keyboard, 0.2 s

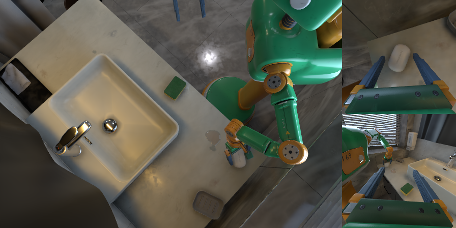R 62 804 512, 15 18 -97, -99 2 -15, 80. L 279 1064 18, 29 86 -41, -83 1 -55, 80. Camera 1109, -1 98 19, 100 1 0

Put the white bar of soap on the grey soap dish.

L> d1 f13 s2
